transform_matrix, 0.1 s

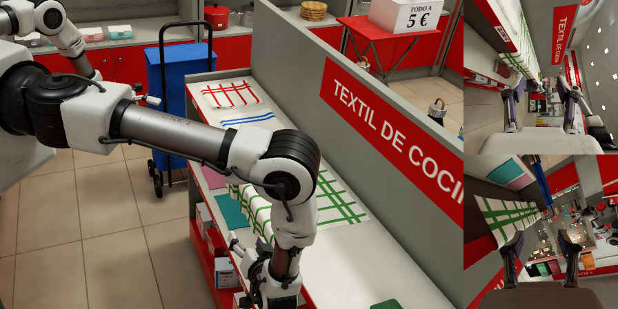R 303 -505 915, 74 61 -28, -51 78 35, 63. L 583 -75 1010, 9 -99 -5, -13 -6 99, 60. Camera -372 -755 1686, 74 33 -59, 43 -90 3
right matrix: -0.435 -0.509 0.742 0.303 0.118 0.785 0.608 -0.505 -0.892 0.353 -0.281 0.915; gripper: 0.063
left matrix: 0.987 -0.132 0.087 0.583 0.079 -0.064 -0.995 -0.075 0.136 0.989 -0.053 1.010; gripper: 0.060

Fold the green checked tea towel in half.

right matrix: -0.465 -0.348 0.814 0.286 0.209 0.851 0.483 -0.517 -0.860 0.394 -0.323 0.896; gripper: 0.062
left matrix: 0.988 -0.131 0.087 0.584 0.079 -0.063 -0.995 -0.075 0.136 0.989 -0.052 1.010
